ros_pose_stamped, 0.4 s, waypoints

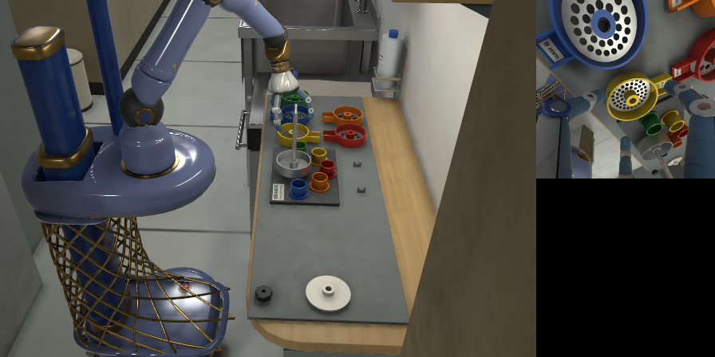R 436 231 933, 17 -24 -96, 58 -76 29, 102, tips 0 -42 147, 58 33 146, -59 34 147. Base. Camera 433 -1151 1742, -3 80 -60, 100 4 0
pose: {position: {x: 0.4359, y: 0.2311, z: 0.9326}, orientation: {x: 0.936, y: 0.319, z: 0.045, w: 0.141}}
gripper: {position: 0.1017}
thumb: {thumb_x: 0.0000, thumb_y: -0.0417, thumb_z: 0.1468}
index: {index_x: 0.0585, index_y: 0.0335, index_z: 0.1464}
middle: {middle_x: -0.0585, middle_y: 0.0337, middle_z: 0.1467}
base: {forward: 0.0000, left: 0.0000, turn_left: 0.000}

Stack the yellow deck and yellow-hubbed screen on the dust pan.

pose: {position: {x: 0.4356, y: 0.2320, z: 0.8952}, orientation: {x: 0.935, y: 0.322, z: 0.051, w: 0.141}}
gripper: {position: 0.1015}
thumb: {thumb_x: 0.0000, thumb_y: -0.0424, thumb_z: 0.1470}
index: {index_x: 0.0584, index_y: 0.0331, index_z: 0.1465}
middle: {middle_x: -0.0582, middle_y: 0.0337, middle_z: 0.1467}
